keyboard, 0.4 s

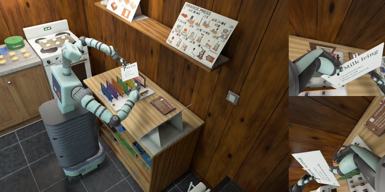R -49 1128 1513, -44 -28 85, 64 57 52, 18, tips 13 24 104, 18 54 106, 3 55 105. L -141 1082 1655, 44 49 -75, -57 -50 -66, 0, tips 13 -35 104, 19 -43 105, 5 -45 105. Base. Camera 1391, 2 65 76, 100 -3 0

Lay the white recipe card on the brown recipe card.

R> a19 r5 w24 i5 e4 l4 x11 thumb 1 10 -2 index -1 -9 -2 middle 1 -4 -1
